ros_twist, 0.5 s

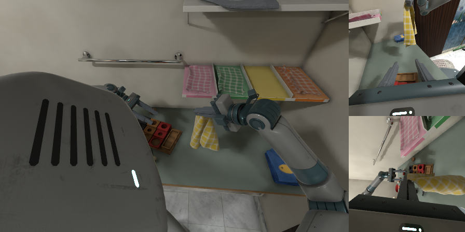R 513 102 387, 17 84 -52, 11 -54 -83, 2. L 486 346 233, 26 -86 -45, -96 -29 0, 59. Base. Camera 83 -110 834, 56 44 -71, 59 -80 -3

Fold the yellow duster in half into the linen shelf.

right_twist: {linear: {x: 0.001, y: -0.001, z: 0.000}, angular: {x: 0.00, y: 0.01, z: 0.00}}
right_gripper: {position: 0.003}
left_twist: {linear: {x: -0.003, y: 0.000, z: -0.006}, angular: {x: -0.01, y: -0.01, z: -0.01}}
left_gripper: {position: 0.059}
cmd_vel: {linear: {x: 0.000, y: 0.000}, angular: {z: 0.000}}
